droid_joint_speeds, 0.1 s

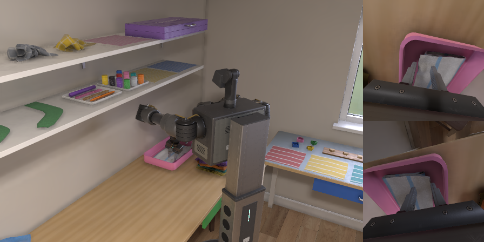R joints 79 21 -98 74 -60 -4 22, 617 -133 65, 13 23 -96, -86 -46 -23, 36. L joints 87 11 -115 104 -65 -25 119, 499 83 65, 28 -3 -96, 85 47 23, 36. Torso joints 748. Base. Camera -1209 1093 1152, 78 -49 -38, -53 -85 2

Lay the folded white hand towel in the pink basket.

[0.20, -0.04, 0.08, -0.02, -0.28, 0.17, 0.08, 0.67, 0.19, 0.11, 0.16, 0.13, -0.12, 0.27, 0.04, 0.68, 0.000, 0.000, 0.000, 0.00]
